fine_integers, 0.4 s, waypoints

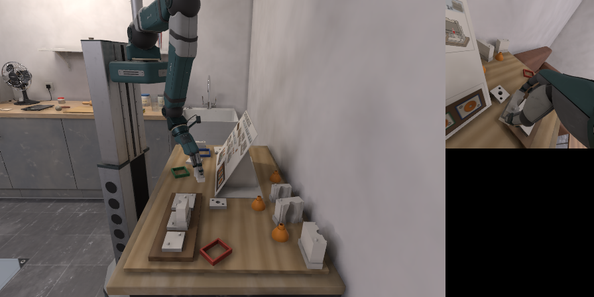R 359 -200 144, 24 15 -96, 52 -85 0, 35, tips 15 12 124, 16 79 125, 7 45 63. Base. Camera 626 -952 528, -21 91 -36, 97 24 2
35933,-19951,14402,-29227,-8263,-4148,3491,1478,1242,12436,1573,7933,12528,668,4533,6335,0,0,0

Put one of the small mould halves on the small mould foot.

37446,-36034,17964,-30327,-4871,-4114,2042,1620,3423,12115,1743,5819,12130,670,4487,6342,-1,1,0
